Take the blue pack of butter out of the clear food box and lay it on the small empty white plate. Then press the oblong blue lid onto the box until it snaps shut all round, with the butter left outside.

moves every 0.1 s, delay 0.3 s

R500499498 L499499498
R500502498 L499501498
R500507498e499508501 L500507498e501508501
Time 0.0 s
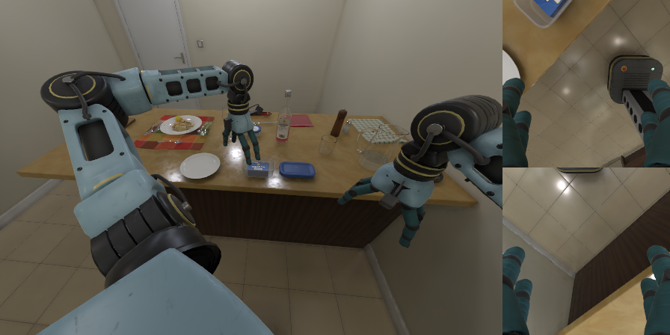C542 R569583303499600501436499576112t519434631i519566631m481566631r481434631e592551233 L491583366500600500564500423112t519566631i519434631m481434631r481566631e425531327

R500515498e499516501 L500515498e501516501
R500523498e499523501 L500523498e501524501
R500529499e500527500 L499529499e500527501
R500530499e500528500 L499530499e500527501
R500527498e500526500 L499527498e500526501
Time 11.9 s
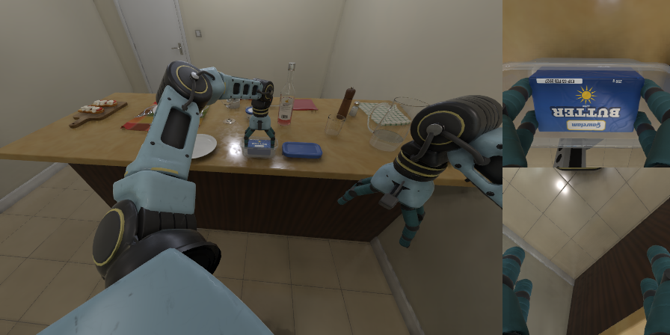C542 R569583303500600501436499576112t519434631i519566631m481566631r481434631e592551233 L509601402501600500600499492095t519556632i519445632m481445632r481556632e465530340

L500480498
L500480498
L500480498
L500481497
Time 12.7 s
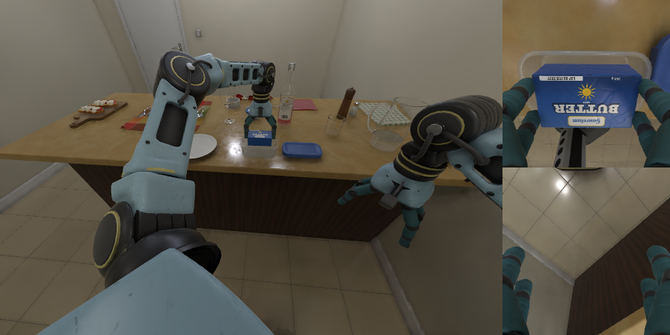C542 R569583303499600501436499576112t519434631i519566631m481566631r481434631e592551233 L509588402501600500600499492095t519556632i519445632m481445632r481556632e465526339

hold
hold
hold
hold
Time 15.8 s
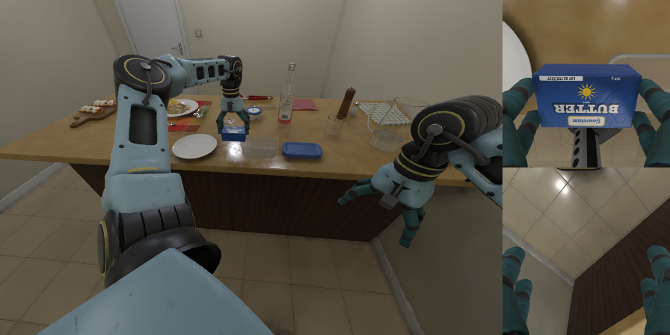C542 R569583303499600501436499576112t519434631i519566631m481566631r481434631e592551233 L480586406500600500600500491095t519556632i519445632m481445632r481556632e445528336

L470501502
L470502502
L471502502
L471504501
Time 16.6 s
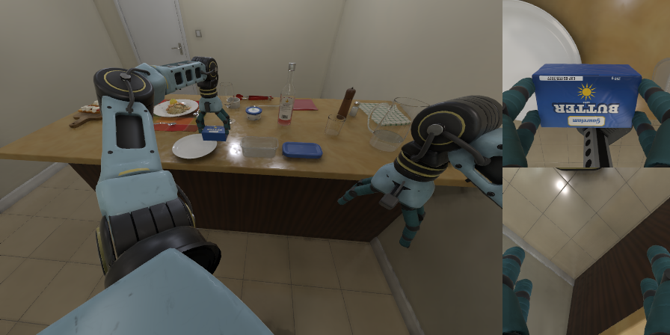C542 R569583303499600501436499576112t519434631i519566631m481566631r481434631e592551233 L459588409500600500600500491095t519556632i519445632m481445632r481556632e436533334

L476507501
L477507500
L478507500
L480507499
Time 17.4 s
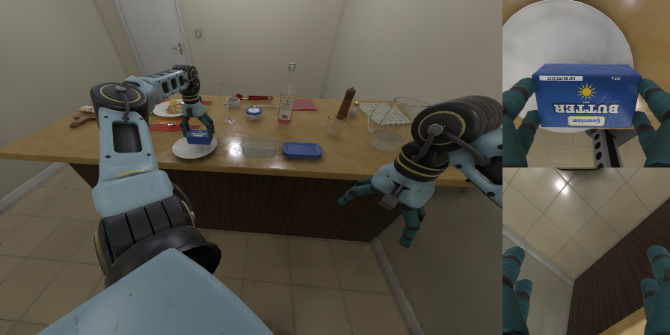C542 R569583303499600501436499576112t519434631i519566631m481566631r481434631e592551233 L442594411500600500600500491095t519556632i519445632m481445632r481556632e433538334

L489507498
L493504497
L497502497
hold
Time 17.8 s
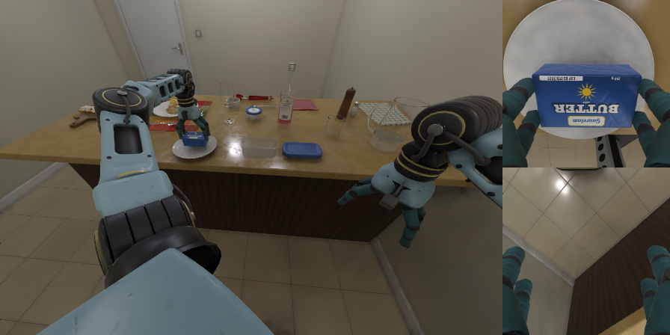C542 R569583303499600501436499576112t519434631i519566631m481566631r481434631e592551233 L437597412500600500600500491095t519556632i519445632m481445632r481556632e432540334

hold
hold
hold
hold
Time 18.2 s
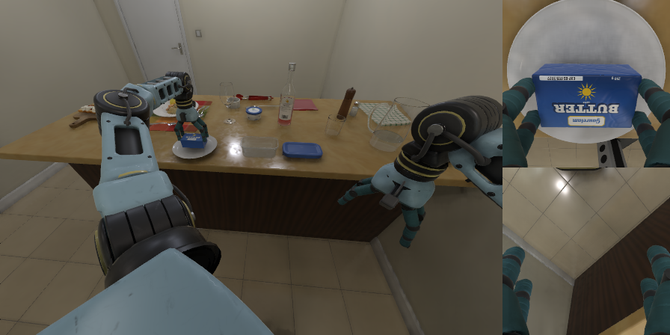C542 R570583303499600501436499576112t519434631i519566631m481566631r481434631e592551233 L436599412500600500600500491095t519556632i519445632m481445632r481556632e432541334

L500497496
hold
hold
L500498496
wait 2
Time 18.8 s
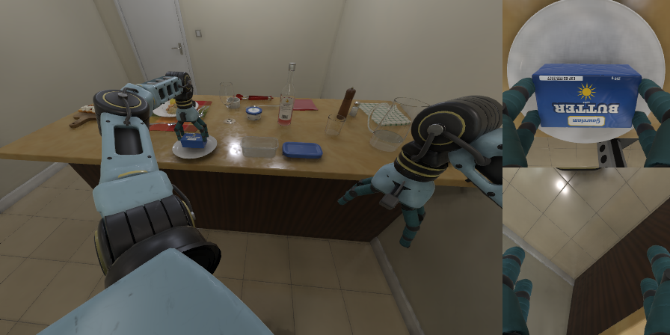C542 R570583303499600501436499576112t519434631i519566631m481566631r481434631e592551233 L436598412500600500600500491095t519556632i519445632m481445632r481556632e432541334

hold
L500499496
L500500496
L500502497
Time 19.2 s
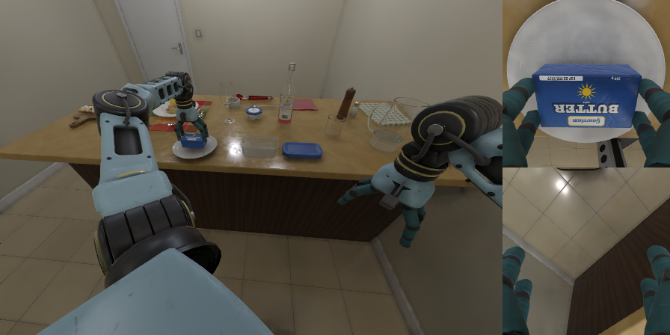C542 R569583303499600501436499576112t519434631i519566631m481566631r481434631e592551233 L436599412500600500600500491095t519556632i519445632m481445632r481556632e432541334

L500503497
L500503497
L500503497
L500503497
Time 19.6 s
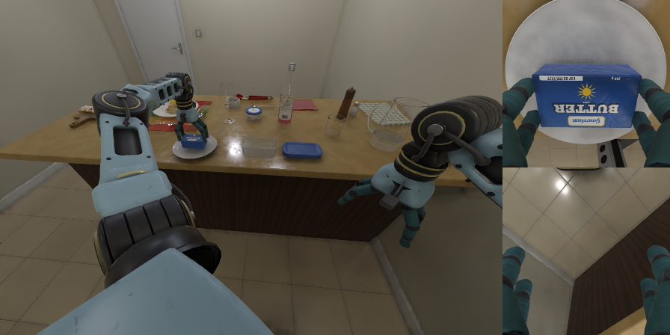C542 R570583303499600501436499576112t519434631i519566631m481566631r481434631e592551233 L436600412500600500600500491095t519556632i519445632m481445632r481556632e431541334

L500503497
L500503497
L500503497
L500504497
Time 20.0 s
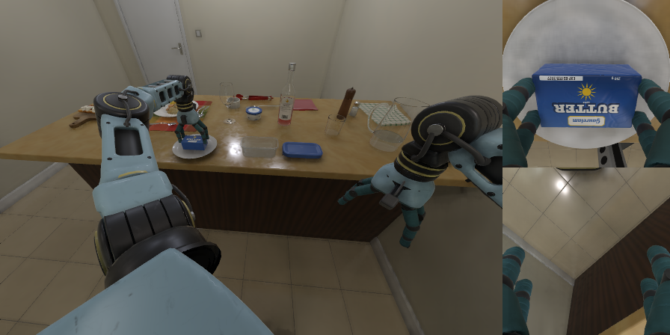C542 R569583303499600501436499576112t519434631i519566631m481566631r481434631e592551233 L436602412500600500600500491095t519556632i519445632m481445632r481556632e431542334

L500504497
L500498497
hold
hold
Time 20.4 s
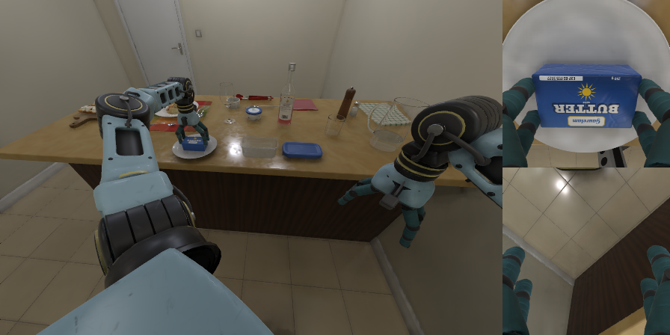C542 R570583303499600501436499576112t519434631i519566631m481566631r481434631e592551233 L436603412500600500600500491095t519556632i519445632m481445632r481556632e431543335

L499498497
hold
hold
L500499497t500490501i500517502m500518502r500482502
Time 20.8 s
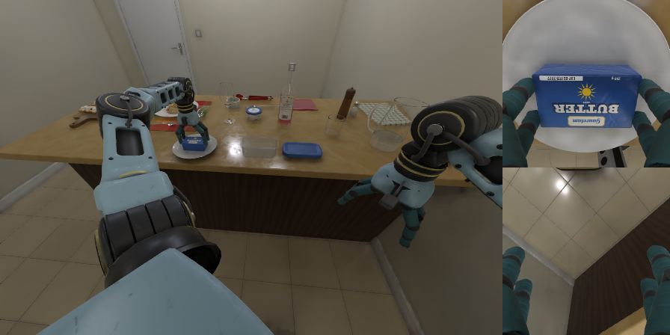C542 R569583303499600501436499576112t519434631i519566631m481566631r481434631e592551233 L436603412500600500600500491095t519556632i519445632m481445632r481556632e432543335

Lt500497501i500505501m500505501r500495501
Lt500501500i500499500m500499500r500501500
Lt500504500i500497500m500497500r500504500
Lt500505500i500495500m500495500r500505500
Lt500509500i500491500m500491500r500509500
Lt500507500r500507500
Li500495499m500495499
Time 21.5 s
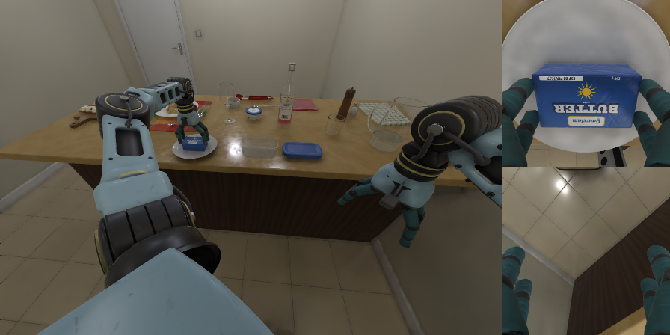C542 R570583303499600501436499576112t519434631i519566631m481566631r481434631e592551233 L436603412500600500600500491100t519559632i519442632m481442632r481558632e431543335

L500497497
L500492497
L499486497
L499481496
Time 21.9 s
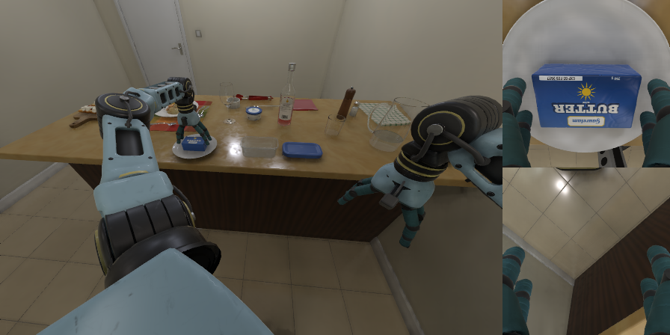C542 R569583303499600501436499576112t519434631i519566631m481566631r481434631e592551233 L436603412500600500600500491112t519566632i519434632m481434632r481566632e431543335

L500479496
L500479496r500500499
L500482497
L500488497
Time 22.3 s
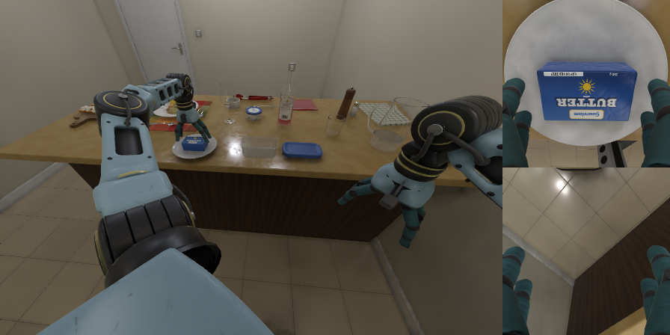C542 R569583303499600501436499576112t519434631i519566631m481566631r481434631e592551233 L436599412500600501600500491112t519567632i519434631m481434631r481566632e432541334

hold
hold
hold
L502498494500502499500
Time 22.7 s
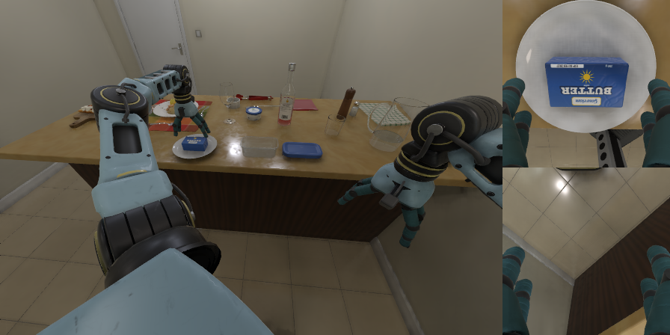C542 R569583303499600501436499576112t519434631i519566631m481566631r481434631e592551233 L436593412500600501600500491112t519567632i519434631m481434631r481566631e432539334

L506497491500505498500
L509496489501508497500
L511495488501509496500
L513495487501510496500
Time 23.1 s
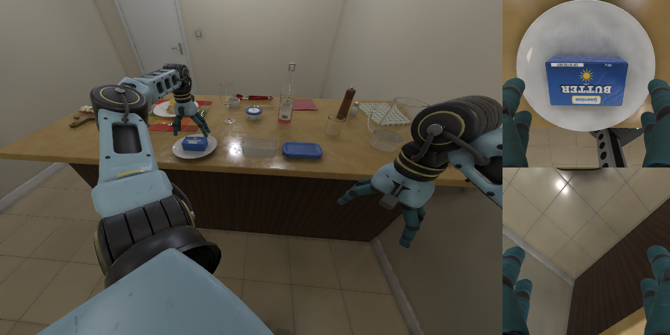C542 R569583303499600501436499576112t519434631i519566631m481566631r481434631e592551233 L436592411501600500600499490112t519567632i519434631m481434631r481566631e431539333

L514495486500511496500
L515495486500512496500
L516495486501512495500
L517494487501513495500
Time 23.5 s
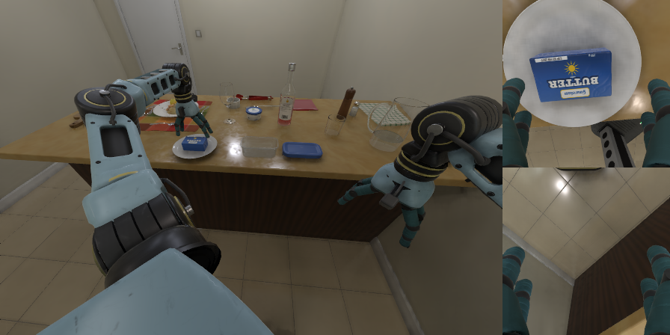C542 R570583303499600501436499576112t519434631i519566631m481566631r481434631e592551233 L441591408505600501598495479112t519567632i519434631m481434631r481566631e427538330

L519494487501514495500
L520494487500514495500
L521495488500515494500
L521495488501515494500
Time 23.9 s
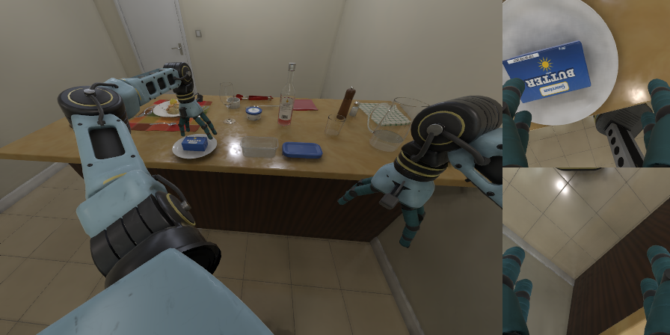C542 R569583303499600501436499576112t519434631i519566631m481566631r481434631e592551233 L446590405510600501594491466112t519567632i519434631m481434631r481566631e424537328

L521495489501515493500
L522495489502515493500
L523495489503515493500
L524496490505516493500
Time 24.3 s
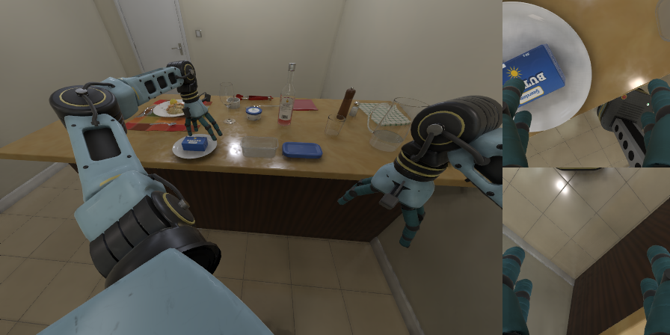C542 R569583303499600501436499576112t519434631i519566631m481566631r481434631e592551233 L454588400517599500584485447112t519567632i519434631m481434631r481566631e422537326

L524495491506516493500
L525496492506515493500
L527495493506515493500
L528496495506515493500
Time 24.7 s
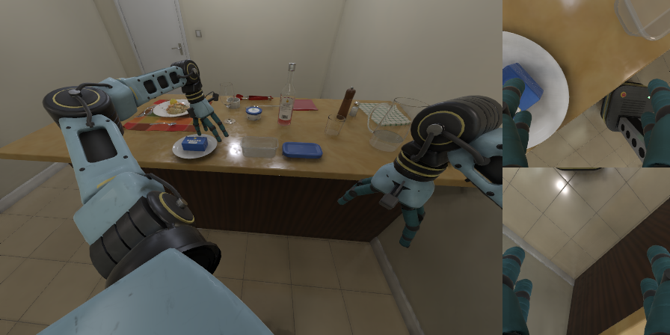C542 R569583303499600501436499576112t519434631i519566631m481566631r481434631e592551233 L462587398524597500573482434112t519567632i519434631m481434631r481566631e421537326

L528495496506515493500
L529496497506515493500
L530496498506515492500
L530496499506514492500
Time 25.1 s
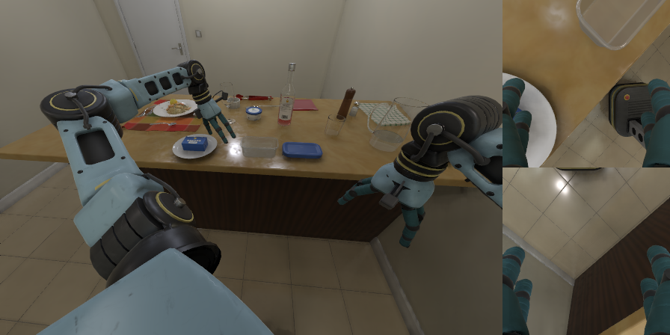C542 R569583303499600501436499576112t519434631i519566631m481566631r481434631e592551233 L472585396532595501557482420112t519567632i519434631m481434631r481566631e421538326

L529496500506514493500
L529497501506514493500
L529497502506514493500
L529497503506513493500
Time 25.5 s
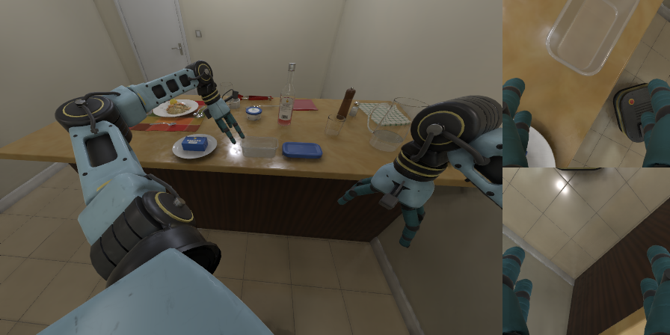C542 R569583303500600501436499576112t519434631i519566631m481566631r481434631e592551233 L484584396541591501537485409112t519567632i519434631m481434631r481566631e423544329

L528497503506513494500
L528498504505512494500
L527498504505512495500
L526498504505511495500
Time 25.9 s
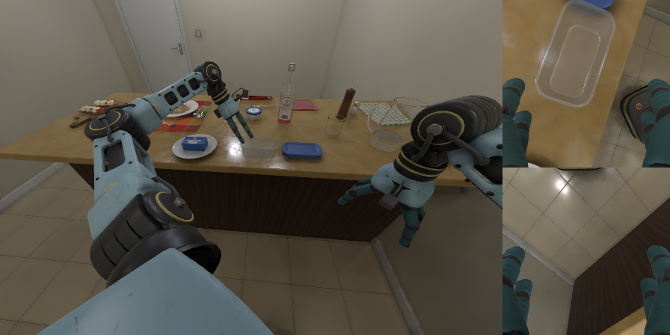C542 R569583303500600501436499576112t519434631i519566631m481566631r481434631e592551233 L494583397548588500520489403112t519567632i519434631m481434631r481566631e429556335

L525498504505510495500
L523498504504509495500
L521498504504509496500
L519499504504508496500
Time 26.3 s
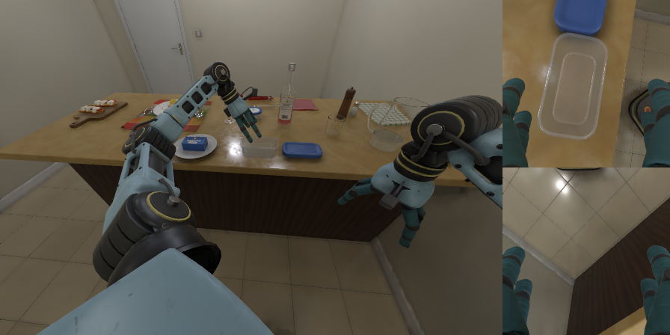C542 R569583303500600501436499576112t519434631i519566631m481566631r481434631e592551233 L504582399554584497505494400112t519567632i519434631m481434631r481566631e439565339

L517498503504507497500
L511498501
L505498499501502499500
hold
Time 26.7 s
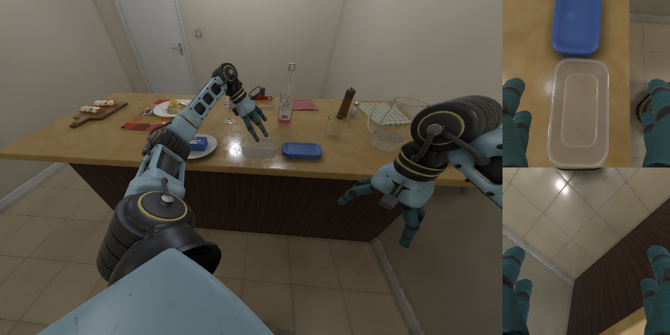C542 R569583303500600501436499576112t519434631i519566631m481566631r481434631e592551233 L511582401557582495495498400112t519567632i519434631m481434631r481566631e445567341

hold
hold
hold
L500500499
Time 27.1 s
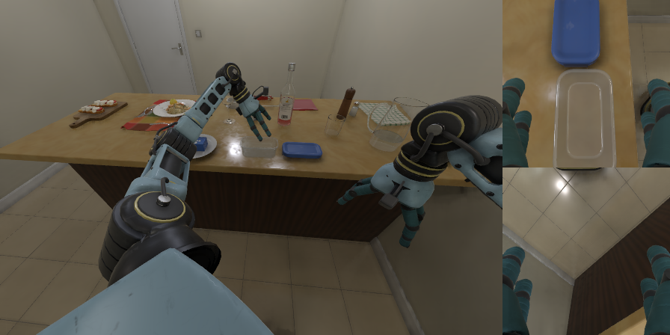C542 R569583303499600501436499576112t519434631i519566631m481566631r481434631e592551233 L514582401559581494491500400112t519567632i519434631m481434631r481566631e448567342

L499500500
hold
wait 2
L507499499
L515499499
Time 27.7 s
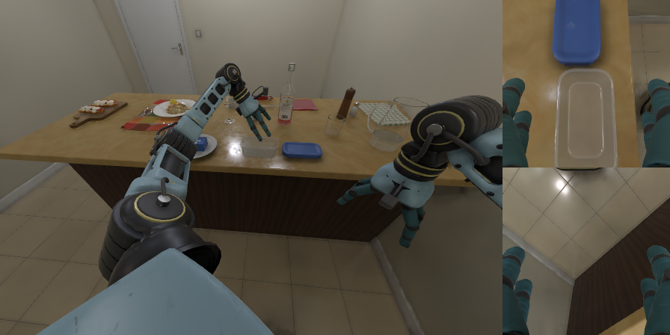C542 R569583303499600501436499576112t519434631i519566631m481566631r481434631e592551233 L513582402559581494491500400112t519567632i519434631m481434631r481566631e448567342

L523500499
L527501499501500500500
L529501500
L530502501
L531503500
